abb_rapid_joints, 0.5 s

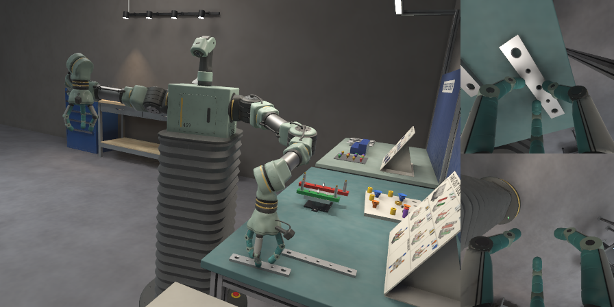R joints 126 88 -99 129 -127 143 -102, 283 -422 270, 0 0 -100, 1 -100 0, 63, tips 0 -39 147, 34 20 147, -34 20 147. L joints 78 43 -91 63 -121 92 -14, 590 371 20, 0 0 -100, 99 -13 0, 38, tips 0 18 147, 26 -16 147, -27 -17 147. Torso joints 407. Base. Camera 1447 453 513, -95 -21 -23, -23 97 7
T_ROB_R: MoveAbsJ [126.1,88.2,-98.5,129.3,-126.7,142.5,-101.9], vmax, fine, tool0;
T_ROB_R: g_MoveTo 62.7;
T_ROB_R: Set_thumb [0.0,-38.9,146.8];
T_ROB_R: Set_index [34.5,20.2,147.1];
T_ROB_R: Set_middle [-33.9,19.7,146.9];
T_ROB_L: MoveAbsJ [77.9,42.6,-91.2,63.0,-121.1,92.3,-14.2], vmax, fine, tool0;
T_ROB_L: g_MoveTo 37.6;
T_ROB_L: Set_thumb [0.0,18.2,146.6];
T_ROB_L: Set_index [26.2,-16.4,146.9];
T_ROB_L: Set_middle [-26.5,-16.7,147.4];
Set_torso [406.6];
Set_base [0.0,0.0,0.0];

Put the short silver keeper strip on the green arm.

T_ROB_R: g_MoveTo 62.3;
T_ROB_R: Set_thumb [0.0,-39.6,146.6];
T_ROB_R: Set_index [34.2,20.1,147.1];
T_ROB_R: Set_middle [-33.6,19.4,146.8];
T_ROB_L: MoveAbsJ [79.8,43.6,-91.7,64.9,-121.3,94.3,-14.2], vmax, fine, tool0;
T_ROB_L: g_MoveTo 23.0;
T_ROB_L: Set_thumb [0.0,10.2,143.5];
T_ROB_L: Set_index [23.2,-4.7,144.0];
T_ROB_L: Set_middle [-22.5,-4.0,143.5];
Set_base [0.1,0.0,0.0];
